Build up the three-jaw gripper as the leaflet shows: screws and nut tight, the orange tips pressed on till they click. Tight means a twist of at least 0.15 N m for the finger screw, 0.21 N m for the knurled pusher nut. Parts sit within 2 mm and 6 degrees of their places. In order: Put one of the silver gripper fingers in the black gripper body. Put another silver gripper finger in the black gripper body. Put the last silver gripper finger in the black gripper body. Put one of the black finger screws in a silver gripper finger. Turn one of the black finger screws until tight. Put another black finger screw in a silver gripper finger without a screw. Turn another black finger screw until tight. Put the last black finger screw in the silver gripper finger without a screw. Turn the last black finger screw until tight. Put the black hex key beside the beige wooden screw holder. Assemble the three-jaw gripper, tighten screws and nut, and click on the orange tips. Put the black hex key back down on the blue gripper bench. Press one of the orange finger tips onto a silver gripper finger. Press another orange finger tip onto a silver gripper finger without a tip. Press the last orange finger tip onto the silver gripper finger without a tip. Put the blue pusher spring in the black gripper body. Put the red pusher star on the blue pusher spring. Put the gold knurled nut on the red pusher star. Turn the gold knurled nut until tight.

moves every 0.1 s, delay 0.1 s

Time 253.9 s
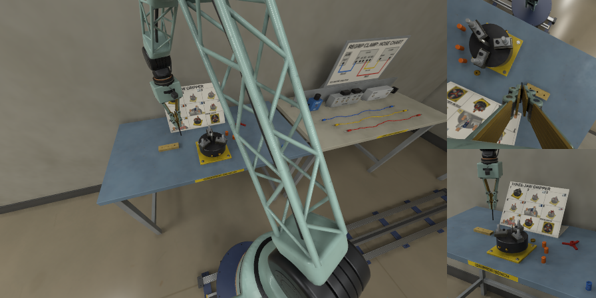C548 R427638421502600500421501439005e481481346

R446525494501485503500
R447526495501485503500
R454523496501487503500
R463521497500490502500
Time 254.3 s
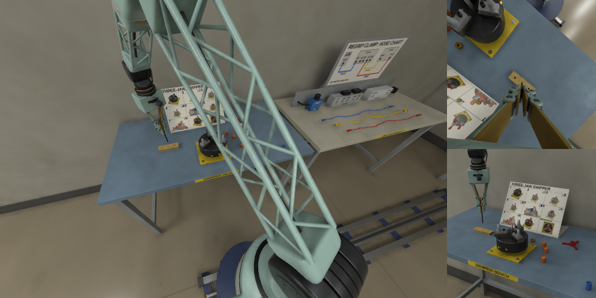C548 R406647419501600500434501425005e469490348

R476516498500493502500
R486514499501496502500
R495510500501498503500
R499509501
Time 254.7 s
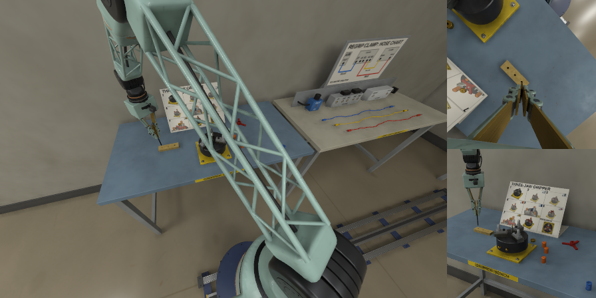C548 R396654418500600501442501419005e461498349

R501508500
R501507500
R501504500
R500502500
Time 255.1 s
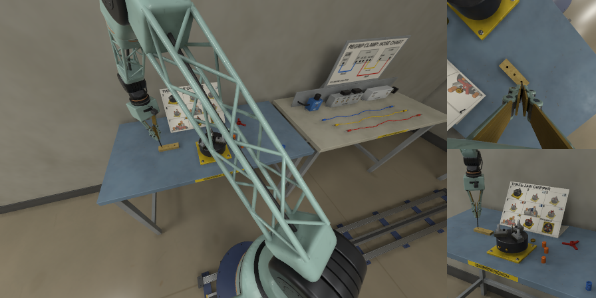C548 R397657418499600501442500419005e460499350

R500501500
hold
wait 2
R501501500
hold
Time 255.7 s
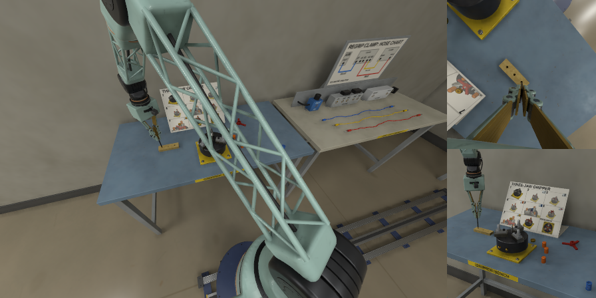C548 R397658418499600501442500419005e460499350

R501502500
R501503501
R500504501
R500505500
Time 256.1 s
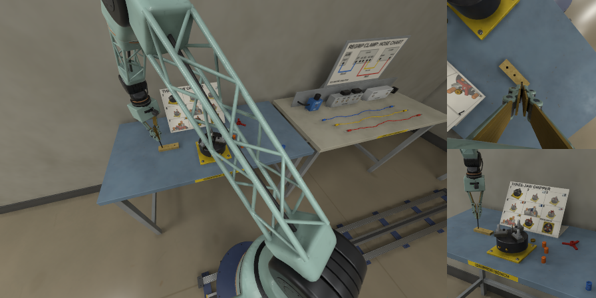C548 R397659418499600501442500419005e460500351

R499506500500500499500
R498506501499500498500
R496505503496500494500
R494503505494500491500
